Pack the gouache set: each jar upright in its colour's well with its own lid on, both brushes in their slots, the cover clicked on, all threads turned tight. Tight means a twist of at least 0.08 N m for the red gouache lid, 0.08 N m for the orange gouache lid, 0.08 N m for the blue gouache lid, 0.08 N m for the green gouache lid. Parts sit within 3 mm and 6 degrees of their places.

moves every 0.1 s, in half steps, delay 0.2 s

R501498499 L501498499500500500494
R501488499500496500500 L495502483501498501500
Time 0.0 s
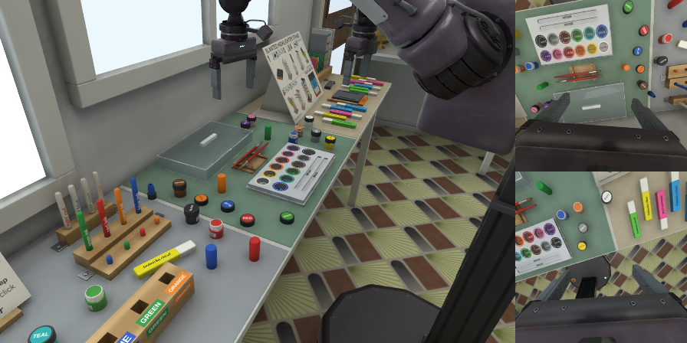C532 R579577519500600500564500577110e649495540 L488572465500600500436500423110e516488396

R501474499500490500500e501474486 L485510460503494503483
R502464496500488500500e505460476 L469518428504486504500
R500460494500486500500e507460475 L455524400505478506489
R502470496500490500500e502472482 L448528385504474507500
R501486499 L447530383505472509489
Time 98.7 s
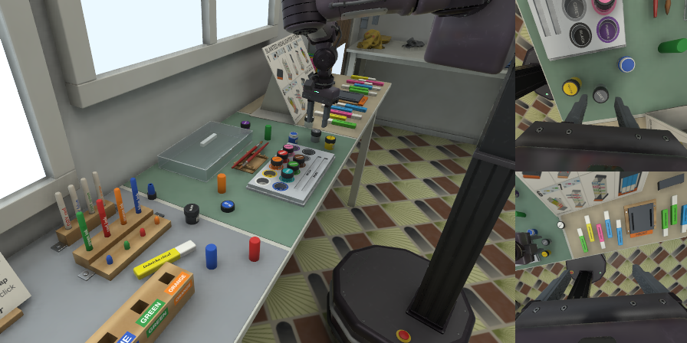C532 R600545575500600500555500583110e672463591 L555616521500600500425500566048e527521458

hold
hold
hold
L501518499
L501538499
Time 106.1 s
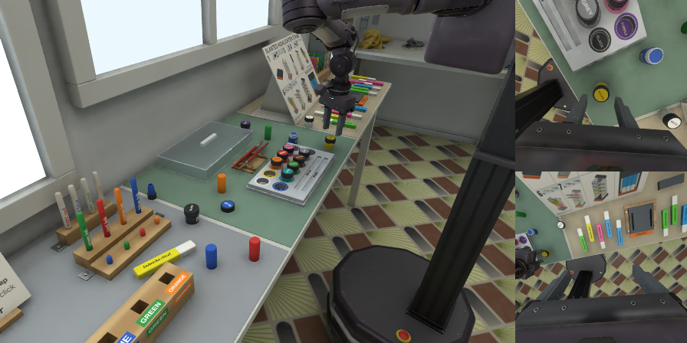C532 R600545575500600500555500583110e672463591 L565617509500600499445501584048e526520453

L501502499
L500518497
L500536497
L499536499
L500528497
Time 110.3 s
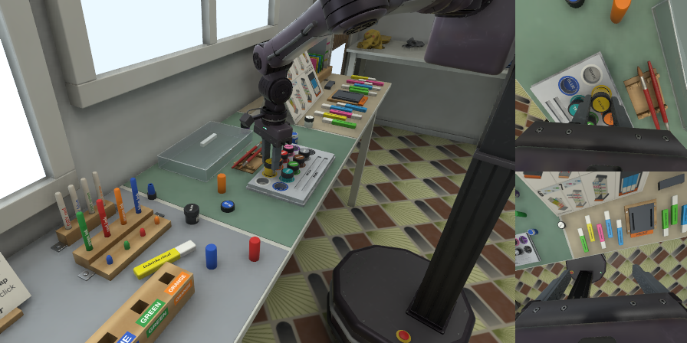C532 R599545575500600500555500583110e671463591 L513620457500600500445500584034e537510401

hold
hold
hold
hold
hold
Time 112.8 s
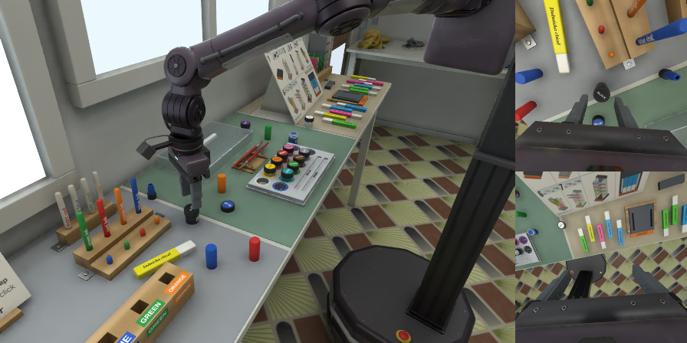C532 R599545575500600500555500583110e672463591 L467617409500600500445500584047e534512407

L501516501
L501536504
L503538503
L504526502
L504512499
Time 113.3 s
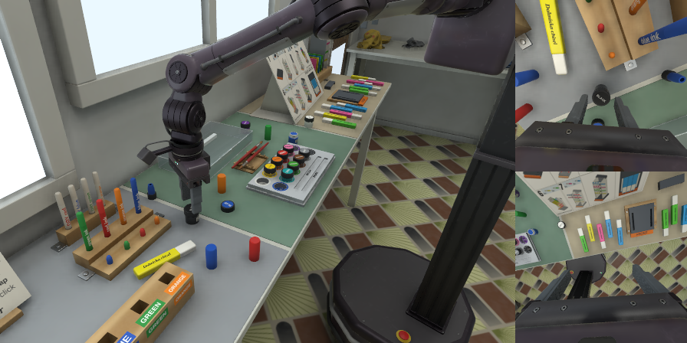C532 R599545575500600500555500583110e672463591 L466621409500600500445500584047e533514409

hold
hold
L503496500500500500482
hold
hold
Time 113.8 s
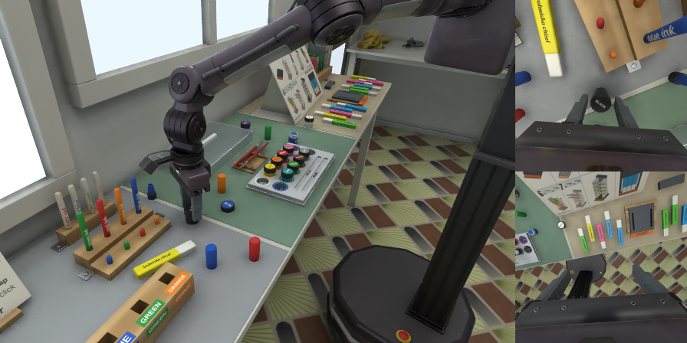C532 R599545575500600500555500583110e672463591 L467625409500600500445500584047e532516411

hold
hold
hold
hold
hold
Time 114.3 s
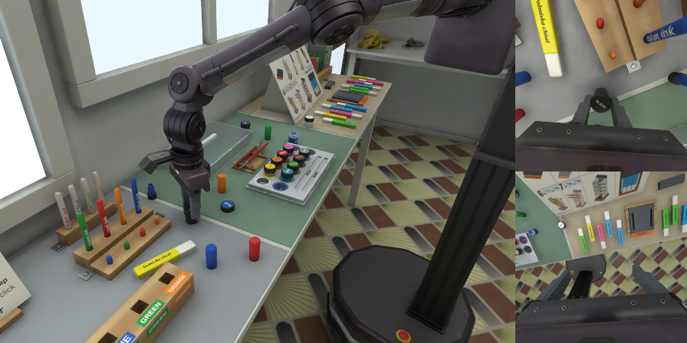C532 R599545575500600500555500583110e672463591 L466625409500600500445500584034e532516411

hold
hold
L504496502
L504494502
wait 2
L503498500
L503492500
L503468500
L506438503
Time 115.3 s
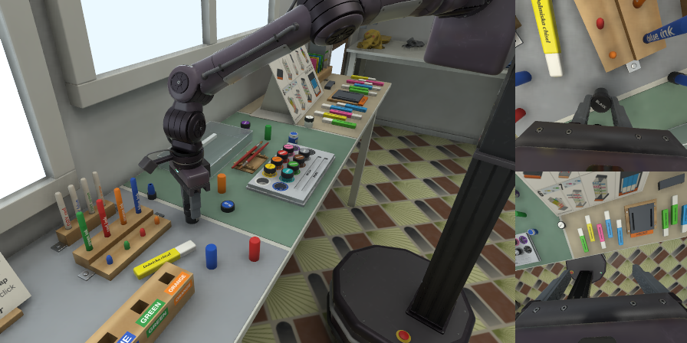C532 R599545575500600500555500583110e672463591 L466625409500600500445500584034e532516411

L522412518500498500500
L542404540
L568430565
L588464587
L595486600
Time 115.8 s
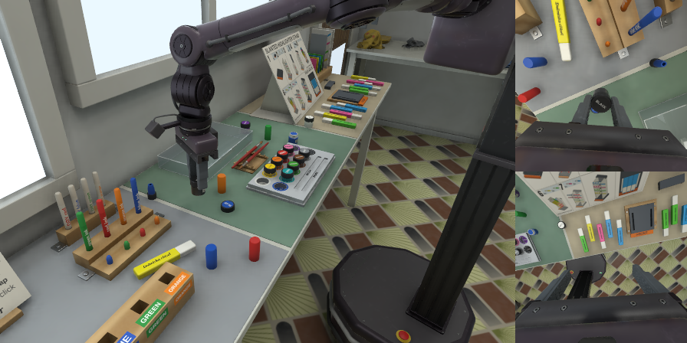C532 R599545575500600500555500583110e672463591 L472606416499600500444499583034e538508400

L596496602
L598500601
L599500599
L599498599
L599498599e469494534
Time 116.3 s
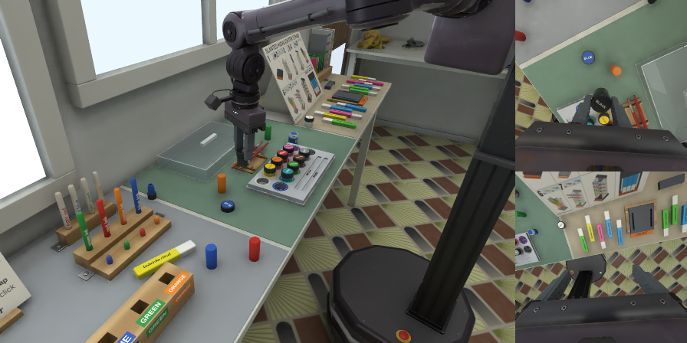C532 R599545575500600500555500583110e672463591 L498603443500600500444500583034e545508392

Re496496501 L598498601e461490549
L595498600e454494559
L596500599e451498574
L598500598e449498590
L596506596e450500605
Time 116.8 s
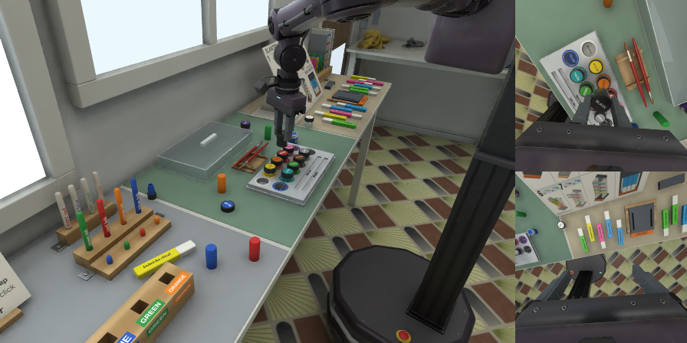C532 R599545575500600500555500583110e671463592 L524603470500600500444500583034e537506401

L588516590500500500500
L558534558
L527546527
L508532506
hold
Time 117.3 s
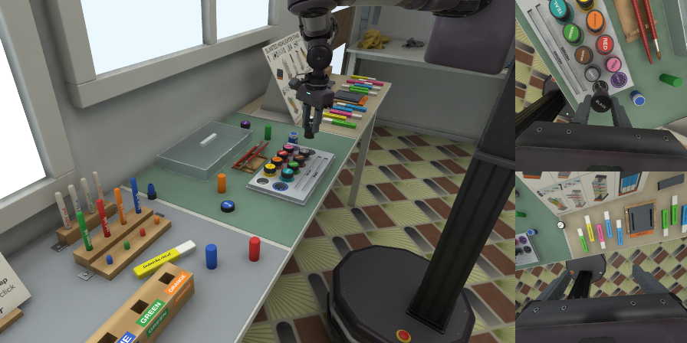C532 R600545575500600500555500583110e672463591 L545609492500600499445500583034e526508428

hold
L501498499
hold
hold
hold
